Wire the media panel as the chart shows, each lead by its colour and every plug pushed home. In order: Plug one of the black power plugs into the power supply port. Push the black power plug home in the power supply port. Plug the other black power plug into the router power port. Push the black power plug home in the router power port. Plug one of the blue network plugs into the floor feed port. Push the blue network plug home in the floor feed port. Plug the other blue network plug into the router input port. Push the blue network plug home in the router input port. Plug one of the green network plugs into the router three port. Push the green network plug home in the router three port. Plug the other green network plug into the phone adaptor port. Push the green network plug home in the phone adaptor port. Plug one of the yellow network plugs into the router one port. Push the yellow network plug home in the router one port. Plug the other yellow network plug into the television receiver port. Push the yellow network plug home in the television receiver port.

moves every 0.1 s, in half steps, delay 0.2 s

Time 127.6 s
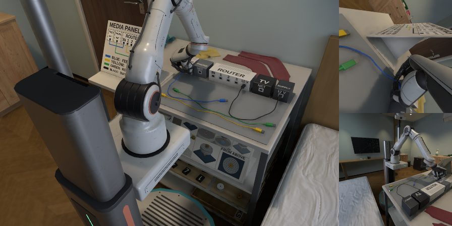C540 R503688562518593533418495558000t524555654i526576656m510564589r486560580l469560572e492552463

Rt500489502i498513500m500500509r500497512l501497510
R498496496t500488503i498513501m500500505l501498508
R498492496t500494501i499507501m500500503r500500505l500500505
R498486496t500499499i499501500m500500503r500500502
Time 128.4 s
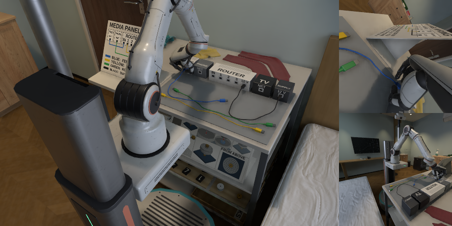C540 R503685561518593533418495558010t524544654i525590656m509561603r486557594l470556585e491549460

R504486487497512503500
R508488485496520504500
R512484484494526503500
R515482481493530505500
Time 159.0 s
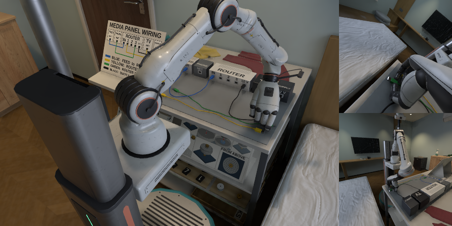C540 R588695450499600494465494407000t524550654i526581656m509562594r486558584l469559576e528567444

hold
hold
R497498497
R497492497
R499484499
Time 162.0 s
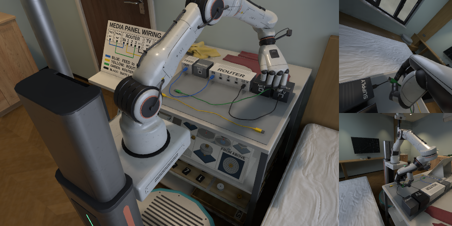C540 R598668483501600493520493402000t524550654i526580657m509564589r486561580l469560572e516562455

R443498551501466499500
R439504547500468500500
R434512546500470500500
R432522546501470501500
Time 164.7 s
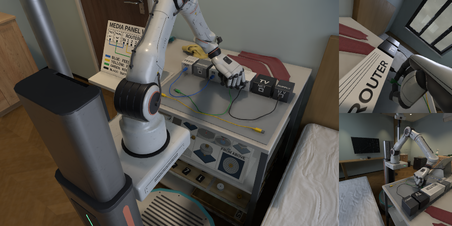C540 R563687514507600497578492438000t524550654i526580657m509564589r486561580l469560572e495556465

R507500504
R509500502
R507500501
hold
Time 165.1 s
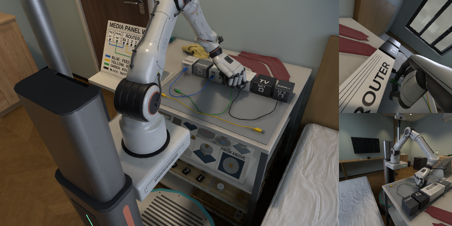C540 R565687515507600497578492438000t524550654i526580657m509564589r486561580l469560572e496557466

hold
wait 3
R500498500
R501498501
R503498503
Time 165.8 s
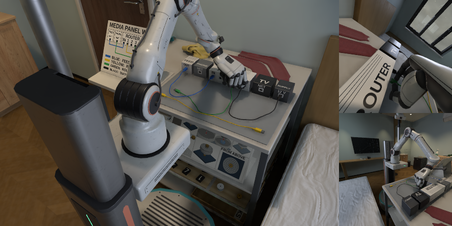C540 R565688516507600497578492438000t524550654i526580657m509564589r486561580l469560572e496557466

R504498504
R504498504
R504496504
hold
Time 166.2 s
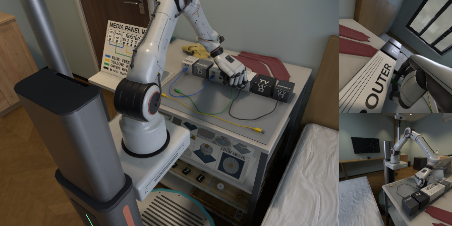C540 R566687517507600497578492438000t524550654i526580657m509564589r486561580l469560572e496558466

R501498501t501508497i502490495
hold
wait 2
R503500503
R503502506
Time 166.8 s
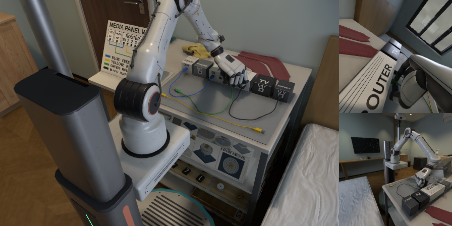C540 R566687517507600497578492438000t523550654i526580657m509564589r486561580l469560572e496558466

R505502507
R503502506
R503502506
R503502506
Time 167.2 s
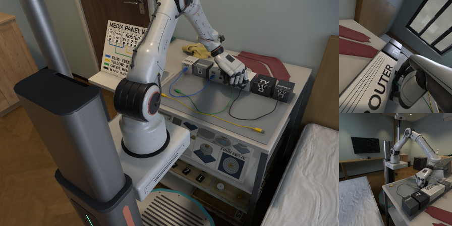C540 R566687518508600497578492438000t523550654i526580657m509564589r486561580l469560572e496559467

R503500506
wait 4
R501500501t502504499i501495498
R501500499t501500500i500499500
R500498497501498499500t500499500i500501500
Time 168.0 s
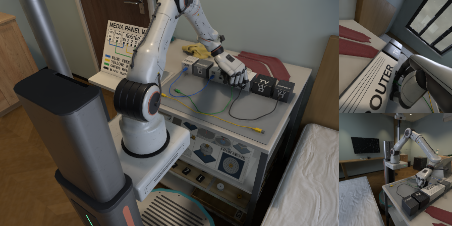C540 R567687518508600497578492438000t522551654i526580657m509564589r486561580l469560572e496559467

R498496496500498494500t500498500i500502500
R495498493502496489500i500502499
R492500490503494481500t500498499i500503499
R491500489503492479500t500497500
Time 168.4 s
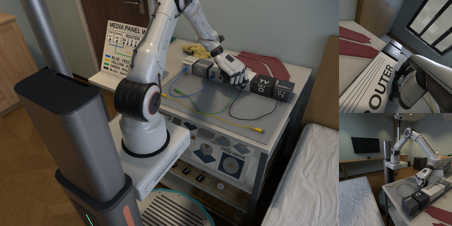C540 R567687518511599497579490439003t522548655i526582657m509564589r486561580l469560572e495558467

R491502489503492479500t500498500i499503500m500499502r500499502l500499502
R489506488505494480500t501500500m500499508r500500505l500500504
R489508488503494481500m500497510r500499506l500498505
R493504493501496487500t502501500m499499510r500495506l501497508
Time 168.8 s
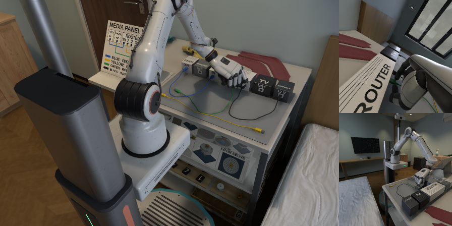C540 R565688516527596502580478443007t523546654i525586656m509563593r486560582l468559574e491556467

R497500497m499500507r500496506
Rm500500503r500499507l501498504
Rm500501503l501500502
Rl501500502
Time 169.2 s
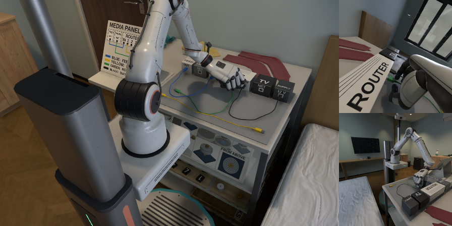C540 R565688515533594503579474445006t524547654i525587657m509561603r486556590l469556582e490557468

Rm500501502
Rt500503500i500497500
Rt500505500i501495500m500500501
R500500497i501495500
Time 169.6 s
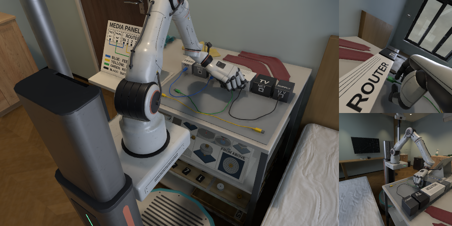C540 R565688515533594503579474445005t524547654i525586657m509562605r486557594l470556584e490557468

Rt500503500i501495500
Rt500503500i500495500
Ri500495500
Rt500503500i500501500
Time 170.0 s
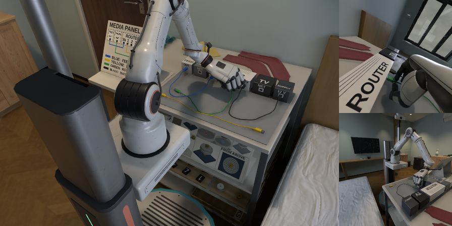C540 R565688515533594502579474445000t524552655i526580657m509562605r486557594l470556584e490557468

Rt501502499i501496498
Rt501507496i502491495m500500496r500500496l500500497
Rt502512493i503485492l501500496
R501498499t502514493i503485492m500500495r500500496l501501496
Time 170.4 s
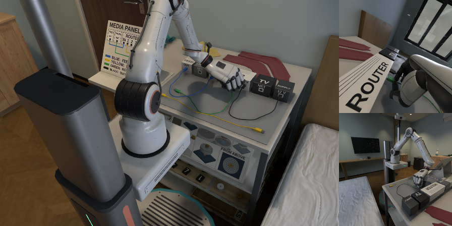C540 R565689515533595502579474445000t525555654i527578656m509562603r486557591l470556582e490557468

Rt502515492i503484491m500500495r500500496l501501496
Rt502517491i502482489r500500496
Rt502518491i503481489m500500496r500501496l500501497
Rm500500496r500501496l500501497
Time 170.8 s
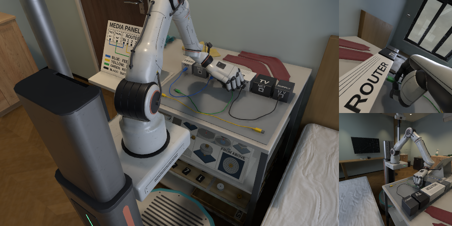C540 R565689515533595502579474444000t525556653i526577656m509562598r486557587l470557578e490557468

Rm500500496r500501496l500501497
Rm500500496r499501496l500501497
hold
R500498503m500501497r499502498l500501498
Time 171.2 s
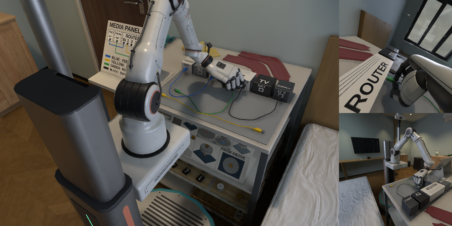C540 R565689515533594502579474444000t525556653i528577656m509562592r486558582l469558574e490557468

R502498504
R502498507m500502498r500502499
R503498508
R505496510
R506496511
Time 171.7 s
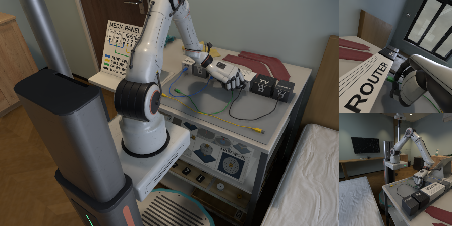C540 R565689515533595502579474444000t525556653i528577656m509564589r486560580l469559572e491557468

R506496514
R507496517
R508494518
R508494521
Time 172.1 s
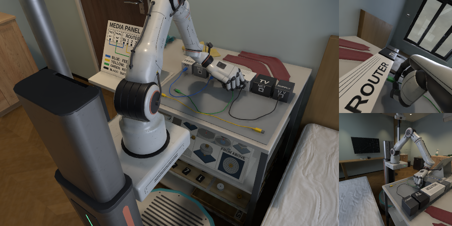C540 R565689515533594502579474444000t524556653i528577656m509564589r486561580l469559572e491558469

R510494522
R510496522
R509496519
hold
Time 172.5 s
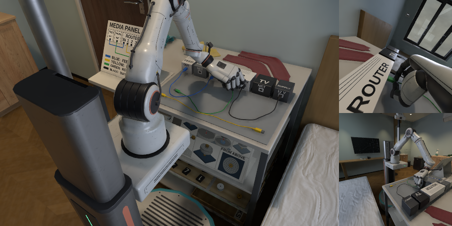C540 R566689516533594502578474443000t524556653i528577656m509564589r486561580l469559572e491558469

hold
R507496519
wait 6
R507496517
R505496512
R505496510
R503494508
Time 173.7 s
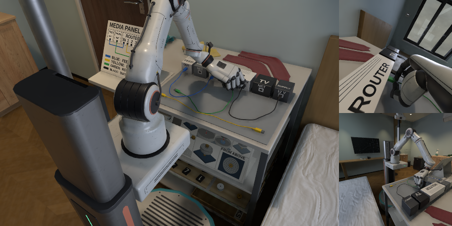C540 R566689516533594503578474443000t524556653i528577656m509564589r486561580l469559572e491558469

R502494504
R499496501500498500500
R499496499
R496496496
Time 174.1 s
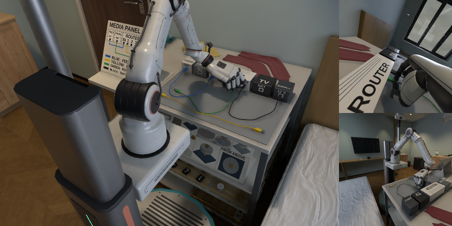C540 R566689516533594503579474444000t524556653i528577656m509564589r486561580l469559572e491558468

hold
R498498496
hold
hold
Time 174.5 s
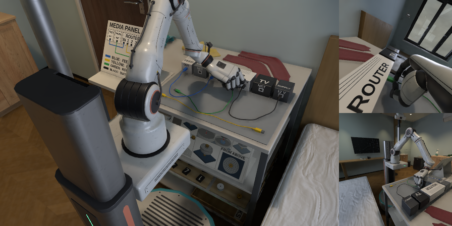C540 R565688516533594503579474444000t525556653i528577657m509564589r486561580l469559572e490557468

hold
Rt502516491i502483489m500499501l500500501
R500498497t501505496i501494494m500498507r500500504l500500504
R500496497t500493500i499507499m500501510r500497512l501497509
R500496497t500489501i498512500m500499513r500498508l501497509
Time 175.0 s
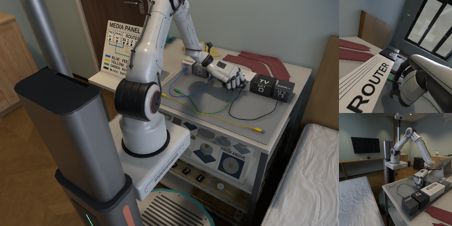C540 R565688516533594503579474444000t525556653i527577656m509563591r486561581l468559574e491557468

R500494497t499488503i497512502m500499510l501498506
R499492499t499493501i498506501r500500503l501499504
R497486497t499498500l501500502
R495482493t500501500i500499500l501500502
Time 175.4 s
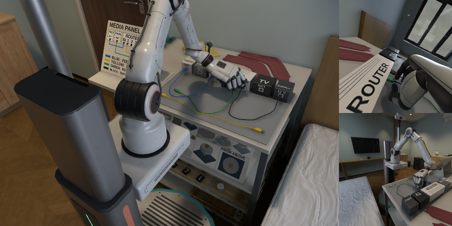C540 R565688515533594503579474444010t524544655i525589657m509562605r486558589l469556582e490557468

R494474492r500499502
R494470492
R494478495499494501500
R494486495496488504500
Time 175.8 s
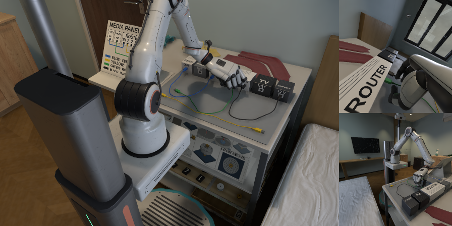C540 R564683515533594503579474444010t524544655i525589657m509562605r486558593l470556585e489553465

R491488495495480506500
R488482495495474509500
R485482492493470510500
R487482494493470510500
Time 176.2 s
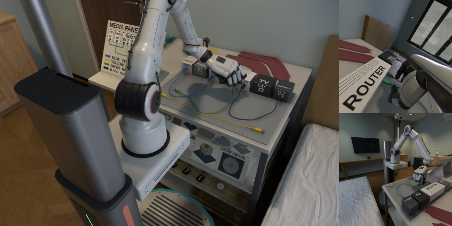C540 R562680514529596504586475455010t524544655i525589657m509562605r486557594l470556585e487548460

R491490495496480504500
R497496497
hold
hold
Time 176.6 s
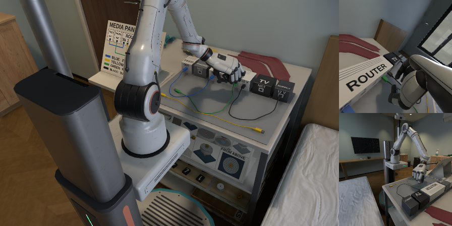C540 R560678513524597504594478472010t524544655i525589657m509562605r486557594l470556585e486544455

R493490496497486506500
R484484497495470509500
R483482495492464509500
R483490498492464509500
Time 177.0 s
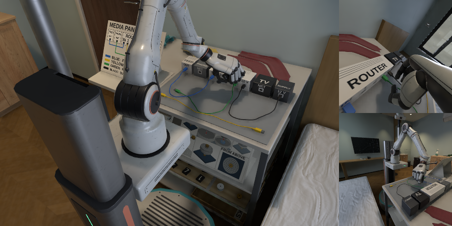C540 R559677514521598505596480479010t524544655i525589657m509562605r486557594l470556585e485541451

R483492501493464507500
R482492500493464507500
R480492498493464507500
R479494500495464506500
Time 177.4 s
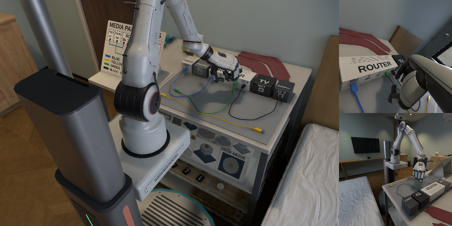C540 R554675514513599503598486511010t524544655i525589657m509562605r486557594l470556585e484536444

R477494501495464506500
R479496503495464506500
R480496504494464503500
R480496504494464503500
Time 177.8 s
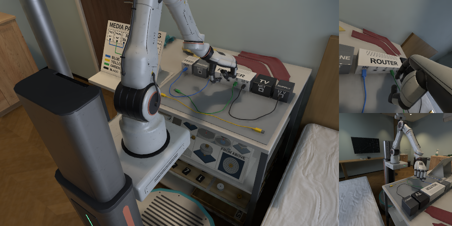C540 R549674514509600501593491536010t524544655i525589657m509562605r486557594l470556585e483534439

R480494504496464504500
R482494505496466504500
R482494505494464503500
R482496505494464503500
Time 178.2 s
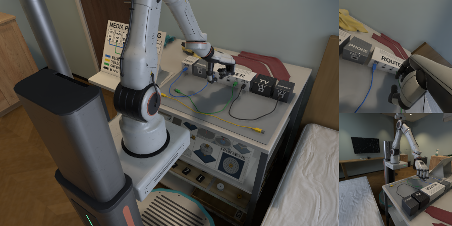C540 R544674516507600498580495560010t524544655i525589657m509562605r486557594l470556585e482532435

R479496505496464502500
R478496507496464502500
R476496505496464502500
R479496505497464503500
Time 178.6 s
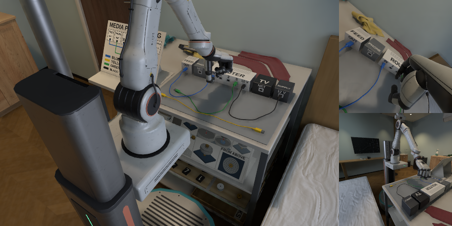C540 R539673517507600495557500582010t524544655i525589657m509562605r486557594l470556585e483531433

R479496505497464503500
R479496505497462500500
R476496505497462500500
R478496507497464500500
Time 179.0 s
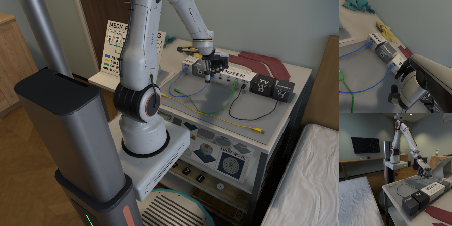C540 R535673518508599494535502594010t524544655i525589657m509562605r486557594l470556585e483531432

R476498505497464500500
R475498504497464503500
R473500503499464501500
R473500503499464501500
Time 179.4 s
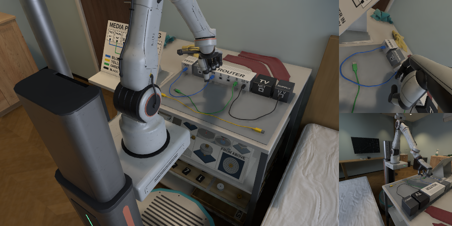C540 R529673520511599494507505600010t524544655i525589657m509562605r486557594l470556585e484532433

R473502503499464501500
R475502504499464501500
R475502504499464501500
R475500504499462501500
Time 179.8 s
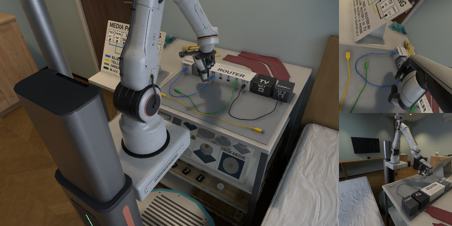C540 R523673521513599496476507597010t524544655i525589657m509562605r486557594l470556585e486533435

R475502504500462500500
R475502504500464500500
R473502503500464503500
R477502501500466503500
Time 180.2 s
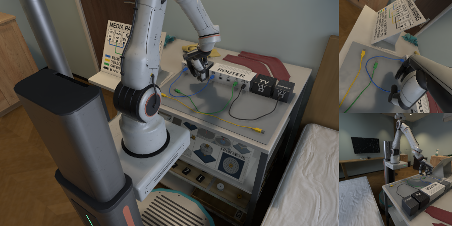C540 R518674522514599499452508588010t524544655i525589657m509562605r486557594l470556585e487534437

R487500499499480501500
hold
R500498497501500501500
R501500499
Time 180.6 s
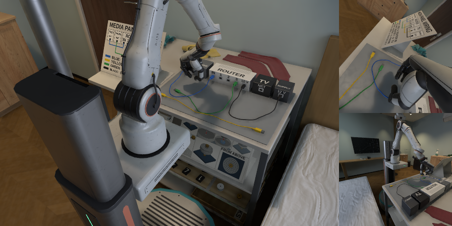C540 R514674522514599501436508576010t524544655i525589657m509562605r486557594l470556585e488535439

hold
hold
hold
R489500498500484500500
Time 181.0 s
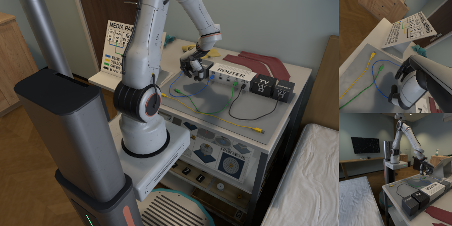C540 R514674522513599501436508576010t524544655i525589657m509562605r486557594l470556585e488535439

R479502500500468500500
R475504501500462500500
R476504503500462500500
R479504503501464501500
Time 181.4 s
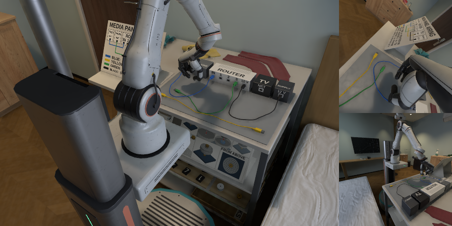C540 R511675522513599503425508565010t524544655i525589657m509562605r486557594l470556585e489537442

R480504501500464503500
R482504500500464503500
R482506500501464501500
R482506500501464501500
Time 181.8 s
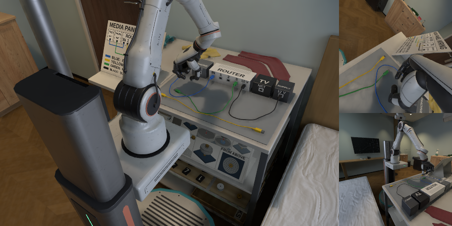C540 R506676523511599507409507541010t524544655i525589657m509562605r486557594l470556585e491540446

R482506500500462503500
R484504499500464503500
R486506498500464503500
R487508496500464503500
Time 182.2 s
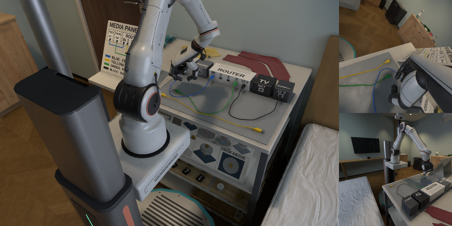C540 R502677523507599511401506514010t524544655i525589657m509562605r486557594l470556585e492543451

R486512498499464504500
R487512496499464504500
R488514495499462504500
R488516495499462504500
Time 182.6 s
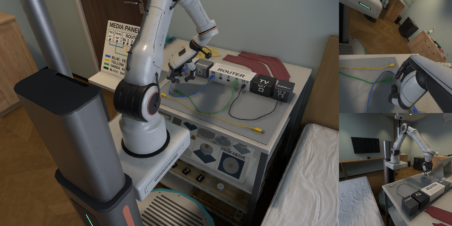C540 R499680523502599512401503486010t524544655i525589657m509562605r486557594l470556585e493548457

R487518496499464504500
R489518498499464504500
R490518499497464506500
R490516499496468504500
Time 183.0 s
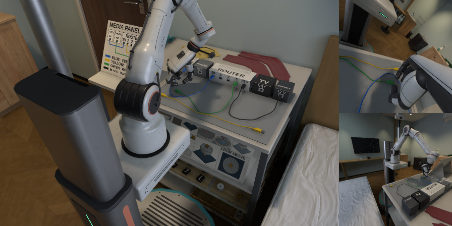C540 R496684522495599512409500458010t524544655i525589657m509562605r486557594l470556585e493554464

R491514498497472503500
R493510496499478504500
R497508494499484504500
R498504496499492501500
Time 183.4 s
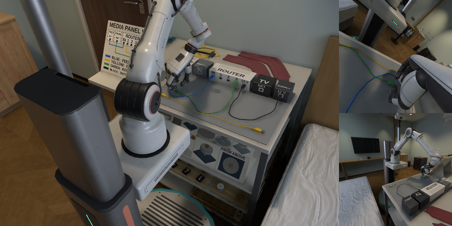C540 R494687522488599507423495437010t524544655i525589657m509562605r486557594l470556585e492559469

hold
hold
hold
hold
